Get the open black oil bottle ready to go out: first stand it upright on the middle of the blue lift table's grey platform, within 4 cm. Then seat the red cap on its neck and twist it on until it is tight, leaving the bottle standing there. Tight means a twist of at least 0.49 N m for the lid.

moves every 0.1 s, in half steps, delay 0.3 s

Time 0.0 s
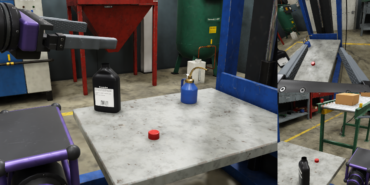C518 R483509365571514569565525429080e432413316

hold
R501502513498498501500
R502504532491494502496
R503510561485488502500
R505514586478484505500
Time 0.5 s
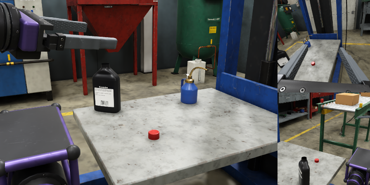C518 R483509365570514570565525429080e432413316

R506516605473482508500
R504518614471480509495
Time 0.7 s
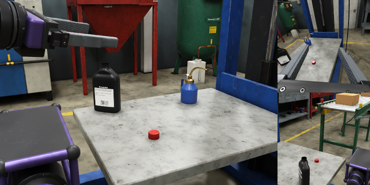C518 R483510368569516570567524429076e433412317

R505518617471478509500
R505518617471476507497
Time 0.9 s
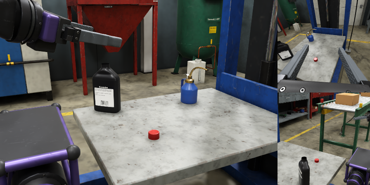C518 R484512380563525573571518432076e437410322

R504518616469478507500
R504518616469478509497
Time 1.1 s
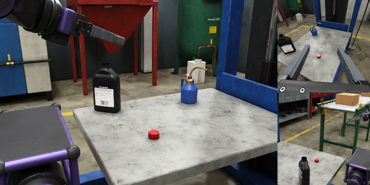C518 R485514393556536575576513437071e442406330

R499518617469478509500
R499518617469478509497
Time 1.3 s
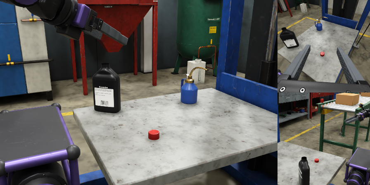C518 R485516405548545575581509443068e447402339

R495518616471478507500
R494518614471478507500e509486601
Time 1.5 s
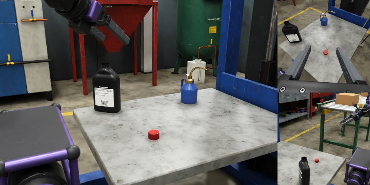C518 R486518418540555573586505449065e451399350

R490518613469478509500e504490598
R488518614469478509500e503498594
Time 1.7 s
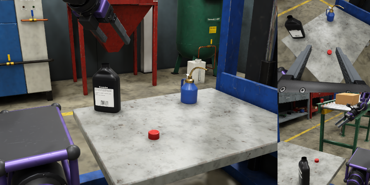C518 R485520431532564569590502456062e454395363

R484518613469478507500e508510584
R480520611469478507500
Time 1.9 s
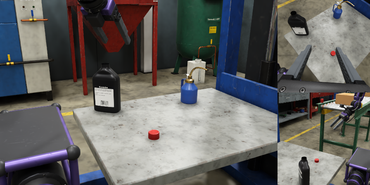C518 R485523443525573564593501464062e455394374

R474518609474482506500
R471520608480488505500
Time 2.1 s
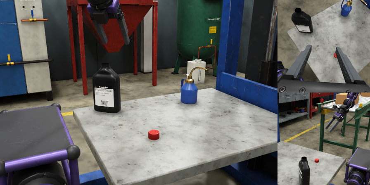C518 R483525455517580557596500472062e455394384

R466520611489492503500
R468524611
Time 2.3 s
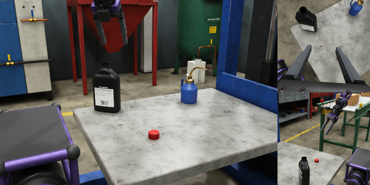C518 R481527467511586549598500480062e457396392

R469528608
R469532608
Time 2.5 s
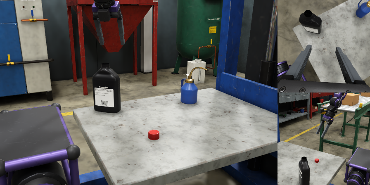C518 R478529479507590544599500484062e458400400

R470536602
R471540592
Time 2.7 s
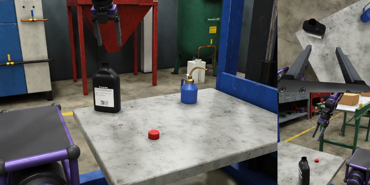C518 R474532492506590543599500485062e458403411

R478538569
R486528548
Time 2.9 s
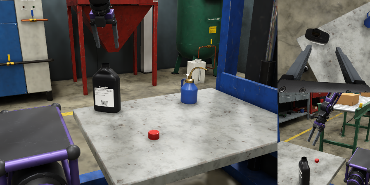C518 R471536503506590543599500485062e456408421

R494516525
R498506510
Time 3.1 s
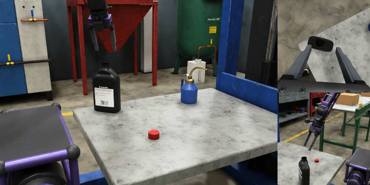C518 R468540512506590543599500485062e453413430

hold
hold
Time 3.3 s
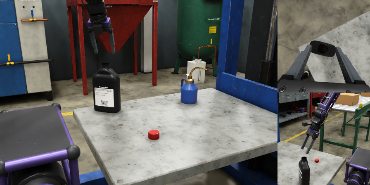C518 R467543517506590543599500485062e452417435

R500502498
R500516498
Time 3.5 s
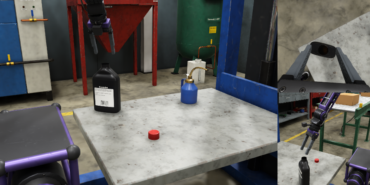C518 R467543517507590543599500485062e452418436

R500530498500500500495
R500540498
R500542498
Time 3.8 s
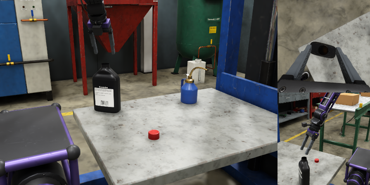C518 R467543517507590543599500485062e451418436

R500532500500502500500
R500520502500502500497
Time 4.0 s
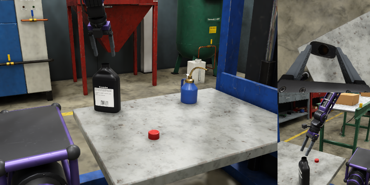C518 R467547517507590543599500485057e451420437

R501514504
R501512502
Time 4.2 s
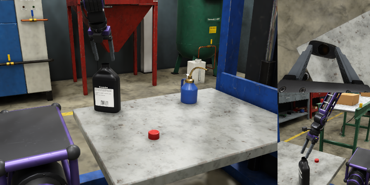C518 R467551517507590543599500485057e451423439

R500508500
R500502500
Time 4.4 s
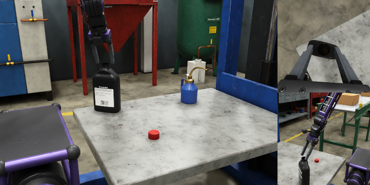C518 R467553517507590543599500484054e451424441

hold
R500498500500500500460
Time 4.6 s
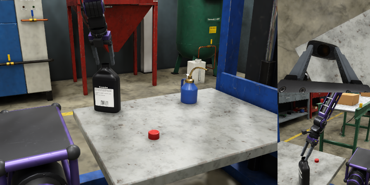C518 R467555517507590543599500484054e451426441

R500500500500500500460
R500500500500500500460
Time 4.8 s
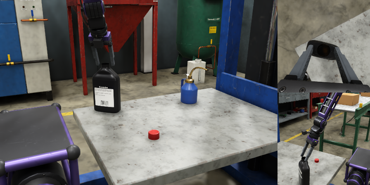C518 R467555517507590543599500484054e451426441

R500500500500500500460
hold
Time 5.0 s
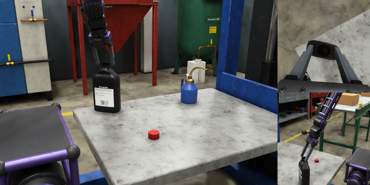C518 R467555517507590543599500484047e451426441

hold
hold
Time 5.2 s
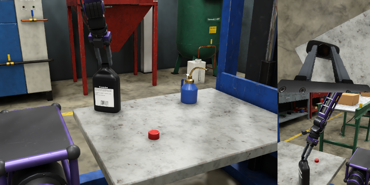C518 R467555517507590543599500484033e451426441

hold
R502484500
R507468498
R529458493502502500500e516478471
R552462480502506499500e525482459
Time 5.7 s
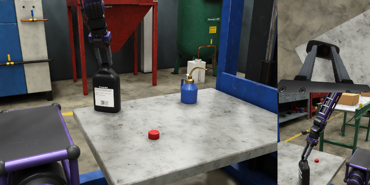C518 R467555517507590543599500484033e451426441

R577474472500512498500e532496454
R586486468500516498500e536512457
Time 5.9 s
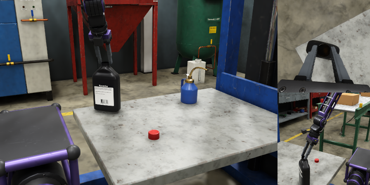C518 R467552517507590543599500484033e452424440

R593496466502518500500e536518455
R596496464502518500500e533522459
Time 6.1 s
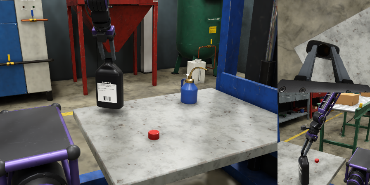C518 R473549515508590543598500482033e455423435

R594496464502518500500
R594496464502518499500
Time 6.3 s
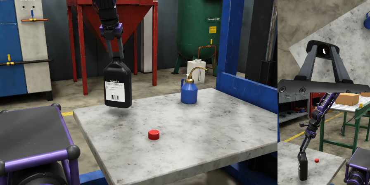C518 R482548512511590542597500476033e458424430

R592496463500518498500
R594496464500518500500
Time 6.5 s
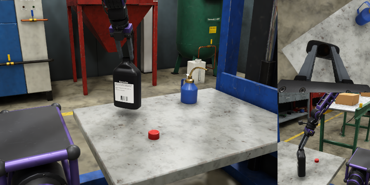C518 R492548508513590541595500469033e462427425

R594496464502518499500
R592498463502518499500
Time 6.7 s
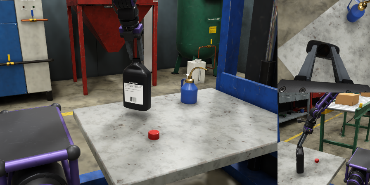C518 R502548504516590541593500463033e465429421

R589498465500516498500
R585500466500514500500
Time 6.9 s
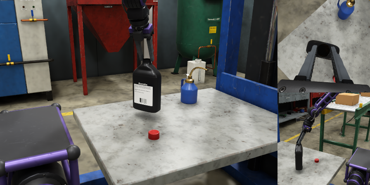C518 R512548500518590539590500457033e468433417

R565512473
R544524480
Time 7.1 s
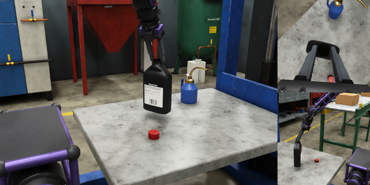C518 R522548496521590538587500451033e470437414

R523526491
R509518498
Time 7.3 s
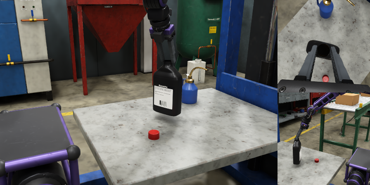C518 R530548494523590537585500448033e471442412

R500516500
R500512500
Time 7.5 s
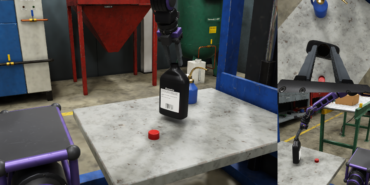C518 R537551491524590537584500446033e472448411

hold
hold
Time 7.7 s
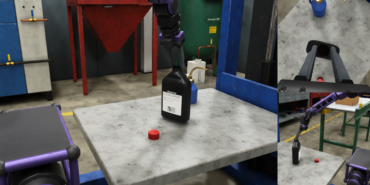C518 R538554490524590537584500446033e472451411

R500496500
hold
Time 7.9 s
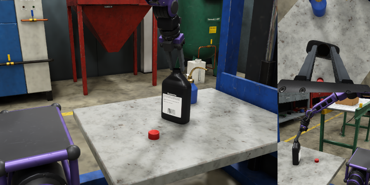C518 R538555490524590537584500446033e472453412

hold
hold
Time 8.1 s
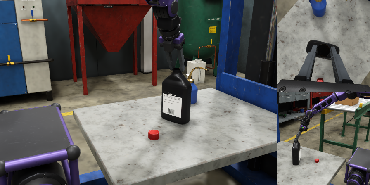C518 R538555490524590537584500446033e472453412

R500500500500500500525
hold
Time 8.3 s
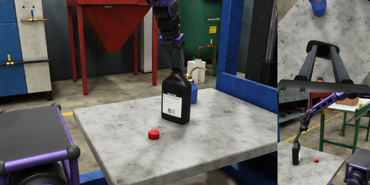C518 R538555490524590537584500446033e472453412

hold
hold
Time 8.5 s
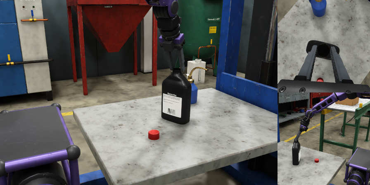C518 R538555490524590537584500446033e472453412

R498500500
R495486495
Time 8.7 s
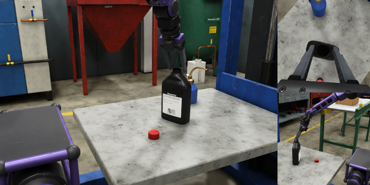C518 R538555491524590537584500446053e472453412

R491470485
R478462464
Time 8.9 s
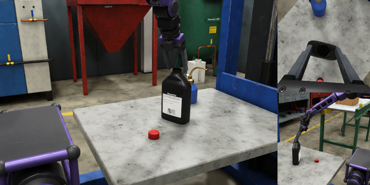C518 R538555490524590537584500446058e472453412

R460464438500500500503
R450480421500498500500
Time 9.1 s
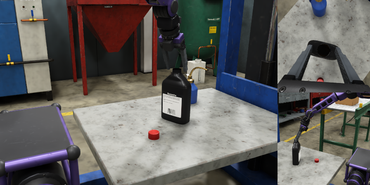C518 R538554490524590537584500446058e472451411

R445506414500498500500
R446538418502498500500
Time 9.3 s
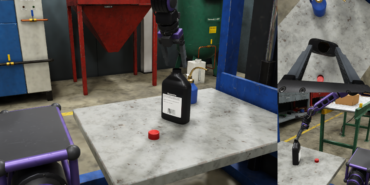C518 R536550486524590537584500446058e473444407

R452560428502496500500
R461582441
